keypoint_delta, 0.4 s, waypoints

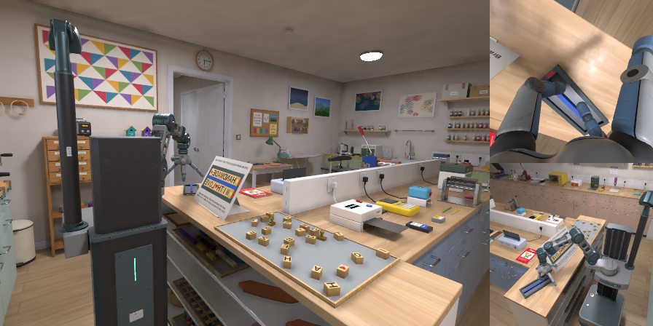R -395 311 1566, 0 100 1, -32 -1 95, 35, tips 0 -27 157, 124 0 138, 0 27 157, -124 0 138. Base. Camera 417, 0 13 99, 100 -3 0

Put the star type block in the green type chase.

R505455399497498505501500488t500504499i496500504m500495499r504500504
